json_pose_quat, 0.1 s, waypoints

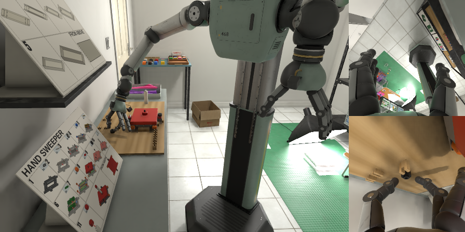R 470 -491 843, 49 10 -87, -16 99 2, 36, tips 0 -28 145, 23 102 129, 0 26 146, -23 102 129. L 455 359 1158, 0 0 -100, 0 -100 0, 126, tips 0 76 145, 23 -74 147, 0 -74 147, -23 -74 147. Base. Camera 1032 502 1400, -66 -63 -41, -69 72 0
{"right": {"position": [0.470, -0.491, 0.843], "rotation": [0.256, -0.076, 0.963, 0.030], "gripper": 0.036, "thumb": [0.000, -0.028, 0.145], "index": [0.023, 0.102, 0.129], "middle": [0.000, 0.026, 0.146], "ring": [-0.023, 0.102, 0.129]}, "left": {"position": [0.455, 0.359, 1.158], "rotation": [0.000, 1.000, 0.000, -0.001], "gripper": 0.126, "thumb": [0.000, 0.076, 0.145], "index": [0.023, -0.074, 0.147], "middle": [0.000, -0.074, 0.147], "ring": [-0.023, -0.074, 0.147]}, "base": [0.000, 0.000, 0.000]}

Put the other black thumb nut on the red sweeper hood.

{"right": {"position": [0.471, -0.492, 0.833], "rotation": [0.258, -0.075, 0.963, 0.028], "index": [0.023, 0.103, 0.129], "middle": [0.000, 0.025, 0.146]}, "base": [0.000, 0.000, 0.001]}
